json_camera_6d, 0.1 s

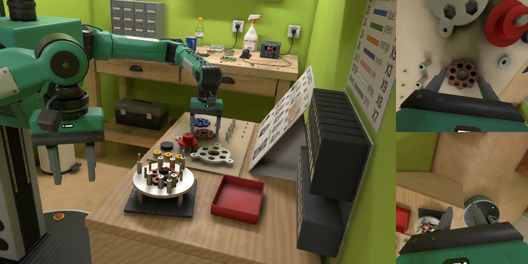R -222 77 584, -6 91 41, -96 6 -28, 46. L 24 -2 1183, -5 91 41, -100 -7 3, 80. Camera 503, 6 -91 -41
{"right": {"position": [-0.222, 0.077, 0.584], "rotation": [0.281, 0.405, -0.870, -0.958, 0.062, -0.280], "gripper": 0.046}, "left": {"position": [0.024, -0.002, 1.183], "rotation": [-0.059, 0.403, -0.913, -0.997, -0.074, 0.032], "gripper": 0.080}}

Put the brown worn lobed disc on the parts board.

{"right": {"position": [-0.222, 0.077, 0.584], "rotation": [0.281, 0.406, -0.870, -0.958, 0.062, -0.280], "gripper": 0.046}, "left": {"position": [0.024, 0.001, 1.185], "rotation": [-0.059, 0.403, -0.913, -0.997, -0.075, 0.032], "gripper": 0.075}}
